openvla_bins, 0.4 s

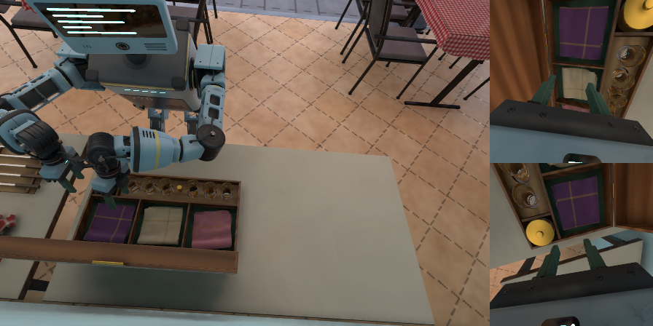R -565 66 859, 0 66 75, -4 75 -66, 46. L -409 114 836, -10 73 67, 24 -64 73, 59. Base. Camera 1022, 6 -50 -86

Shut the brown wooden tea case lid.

126 89 118 128 128 128 107 145 117 99 109 167 153 150 128 128 128
